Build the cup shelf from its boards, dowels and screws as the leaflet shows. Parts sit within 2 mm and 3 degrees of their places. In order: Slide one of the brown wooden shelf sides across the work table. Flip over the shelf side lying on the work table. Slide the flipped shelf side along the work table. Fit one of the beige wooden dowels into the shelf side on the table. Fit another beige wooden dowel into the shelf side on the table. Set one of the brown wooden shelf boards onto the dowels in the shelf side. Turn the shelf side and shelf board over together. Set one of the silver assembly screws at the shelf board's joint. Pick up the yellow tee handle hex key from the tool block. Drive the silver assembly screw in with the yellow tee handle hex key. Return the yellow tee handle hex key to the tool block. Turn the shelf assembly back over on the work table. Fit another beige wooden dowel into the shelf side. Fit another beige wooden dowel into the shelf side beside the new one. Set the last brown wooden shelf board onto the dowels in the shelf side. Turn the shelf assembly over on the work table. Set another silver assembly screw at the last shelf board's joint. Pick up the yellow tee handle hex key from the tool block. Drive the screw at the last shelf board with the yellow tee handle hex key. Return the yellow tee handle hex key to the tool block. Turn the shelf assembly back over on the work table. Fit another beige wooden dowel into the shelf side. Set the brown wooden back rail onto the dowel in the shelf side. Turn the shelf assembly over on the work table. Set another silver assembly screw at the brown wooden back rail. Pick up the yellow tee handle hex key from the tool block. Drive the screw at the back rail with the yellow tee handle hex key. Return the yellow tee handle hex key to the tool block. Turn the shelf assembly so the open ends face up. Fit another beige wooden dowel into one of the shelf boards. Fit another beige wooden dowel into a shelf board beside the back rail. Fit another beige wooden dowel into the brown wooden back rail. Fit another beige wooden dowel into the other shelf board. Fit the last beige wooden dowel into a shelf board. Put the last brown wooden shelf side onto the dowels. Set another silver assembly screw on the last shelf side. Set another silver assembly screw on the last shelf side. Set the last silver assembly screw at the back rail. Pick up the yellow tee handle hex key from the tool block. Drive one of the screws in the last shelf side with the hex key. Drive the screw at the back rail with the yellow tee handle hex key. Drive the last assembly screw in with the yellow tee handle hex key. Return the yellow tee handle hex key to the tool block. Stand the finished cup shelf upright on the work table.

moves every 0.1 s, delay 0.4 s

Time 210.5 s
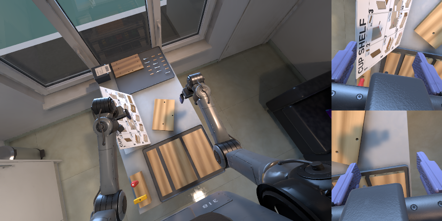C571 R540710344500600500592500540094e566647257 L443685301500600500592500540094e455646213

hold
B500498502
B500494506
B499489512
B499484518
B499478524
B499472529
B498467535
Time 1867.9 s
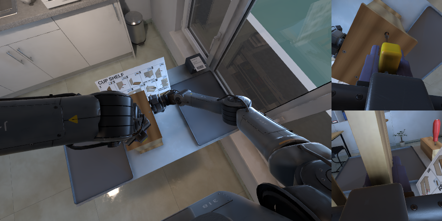C571 R462688319407499463463500593020e567629299 L477637278500600498423498436026e421525253

L500506499501556499500
L500506499500556499500
L500506499500556499500e511493500
L500506499500556499500
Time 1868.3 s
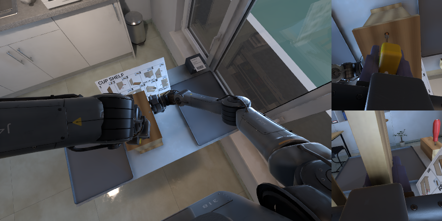C571 R462688319407499463463500593020e567629299 L477638277499600499401499512026e425521253

L500506499501556500500
L500506499501556500500e513494500
L500506499500556500500
L500506500500556500500
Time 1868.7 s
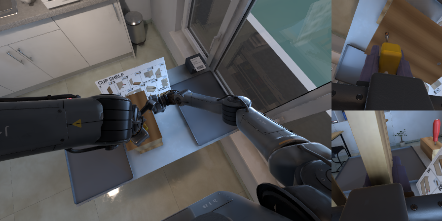C571 R462688319407499463463500593020e567628299 L477638277500600499441500581026e428516251

L500506500500556500500e514495500
L500506499500556500500
L500506499500552500500
L499506499500533500500
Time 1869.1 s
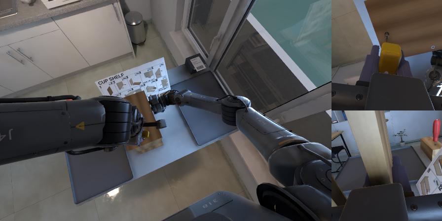C571 R462688319407499463463500593020e567629299 L477638277500600500519500598026e433513249

L500506499500514500500
hold
hold
L500503499501500501500e505499500
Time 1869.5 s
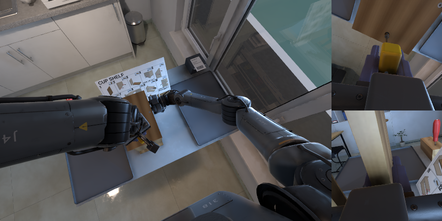C571 R462688319407499463463500593020e567629299 L476638278500600500583500556026e437510248

L499500498501499501500
L499497499500499500500
L499495500499496500500
L499497500499478501500
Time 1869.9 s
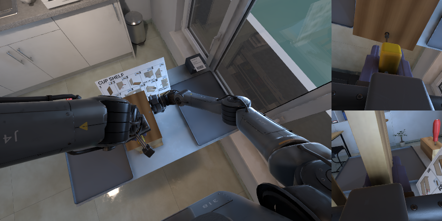C571 R462688319407499463463500593020e567629299 L476638278500600500588500547026e438509248

L500499500500457501500e493504503
L501499500500448500500
L500499500500448500500
L500500500501448500500e490507503
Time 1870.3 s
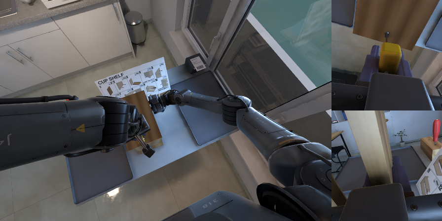C571 R462688319407499463463500593020e567628299 L476636277500600500587500550026e438508247

L501500500501447500500
L501500499500447500500
L501500499500447500500e492508503
L501500500500447500500
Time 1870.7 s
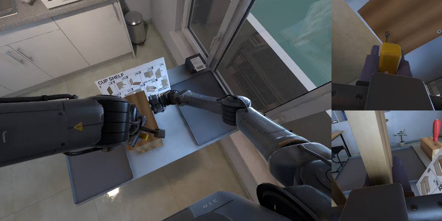C571 R462688319407499463463500593020e567629299 L476636277500600500532501595026e433511248

L501500500500448500500
L500500501500447500500e493508503
L500500501500447500500
L501500500500448501500
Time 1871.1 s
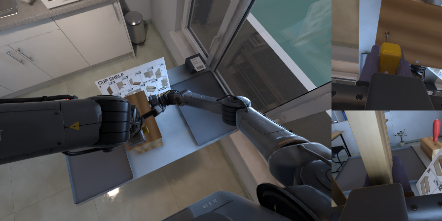C571 R462688319407499463463500593020e567629299 L477636277500600500452500588026e429515250

L501500500500447501500e494509503
L501500500500447500500
L500500500500448500500e493508502
L500500500500447500500
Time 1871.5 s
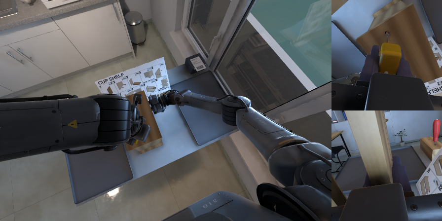C571 R462688319407499463463500593020e567629299 L477636277500600500403500525026e425519251

L500500500500447500500e494508503
L499501500500447500500
L499500501500447500500
L500500500500447500500e495508502
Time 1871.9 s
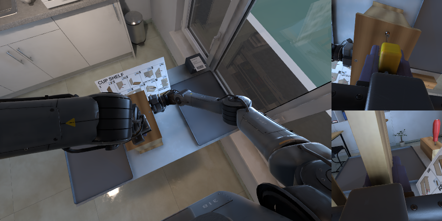C571 R462688319407499463463500593020e567628299 L477636277500600499415499447026e422522252

L500500500500447501500
L499500500500448500500
L499500501500448500500e494509501
L499500500500447500500
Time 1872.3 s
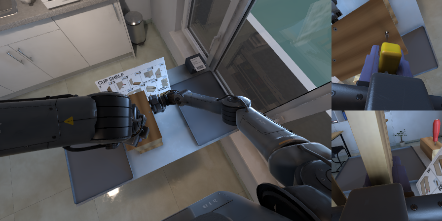C571 R462688319407499463463500593020e567629299 L477636278500600500481500402026e418527253

L500500500500451500500e496507502
L500500500500470500500
L500500500500490500500
hold
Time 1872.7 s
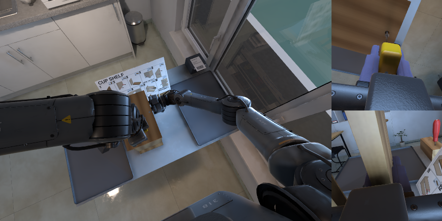C571 R462688319407499463463500593020e567629299 L476636278500600500558500419026e416531254

hold
L500499500500500500500
hold
L500500500
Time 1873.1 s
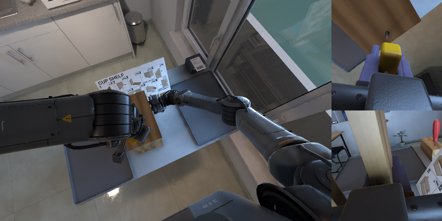C571 R462688319407499463463500593020e567629299 L477637278500600500589500454026e415533255

hold
hold
hold
hold
hold
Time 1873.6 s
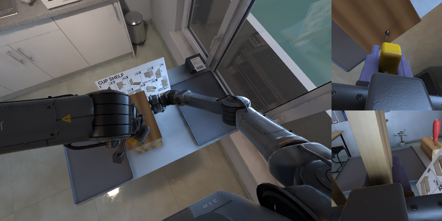C571 R462688319407499463463500593020e567629299 L476637278500600500589500454026e415533255

hold
hold
hold
hold
hold
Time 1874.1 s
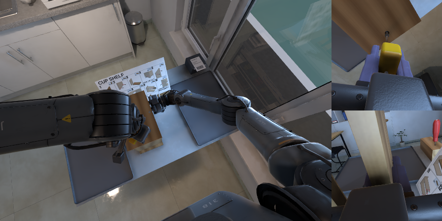C571 R462688319407499463463500593020e567629299 L476637278500600500589500454026e415533255

hold
hold
hold
hold
hold
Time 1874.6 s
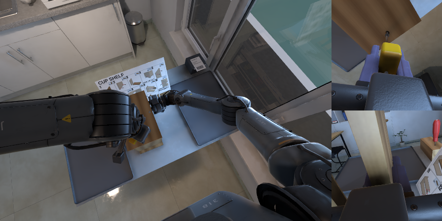C571 R462688319407499463463500593020e567629299 L476637278500600500589500454026e415533255

hold
hold
hold
L501500501
L501502501
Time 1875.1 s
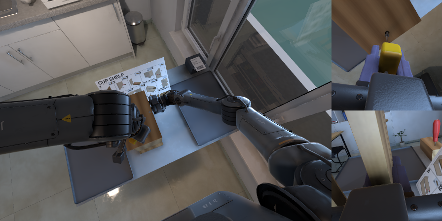C571 R462688319407499463463500593020e567629299 L476637278500600500589500454026e415533255

L500503500
L500503499
L500503499
L500504499
L500504500
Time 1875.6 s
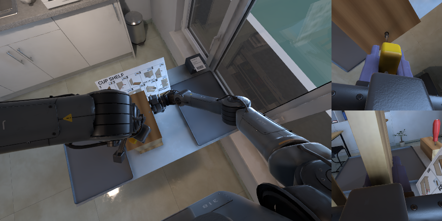C571 R462688319407499463463500593020e567629299 L477637278500600500589500454026e415534255

L500502500
hold
hold
L500504500
